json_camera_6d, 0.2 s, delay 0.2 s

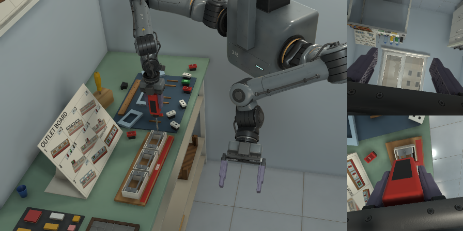R -81 -50 1993, 7 78 62, 96 12 -26, 46. L 188 198 1317, -19 92 -34, 97 11 -24, 94. Base. Camera 1403, -7 -78 -62
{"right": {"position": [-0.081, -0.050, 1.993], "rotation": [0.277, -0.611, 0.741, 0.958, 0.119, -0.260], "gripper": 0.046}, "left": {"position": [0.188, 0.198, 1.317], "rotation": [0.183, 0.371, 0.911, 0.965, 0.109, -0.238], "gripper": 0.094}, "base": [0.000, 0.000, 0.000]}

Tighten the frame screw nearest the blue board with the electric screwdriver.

{"right": {"position": [-0.078, -0.044, 1.998], "rotation": [0.279, -0.607, 0.744, 0.958, 0.121, -0.261], "gripper": 0.037}, "left": {"position": [0.188, 0.197, 1.317], "rotation": [0.184, 0.371, 0.910, 0.965, 0.108, -0.239], "gripper": 0.094}, "base": [0.000, 0.000, 0.000]}
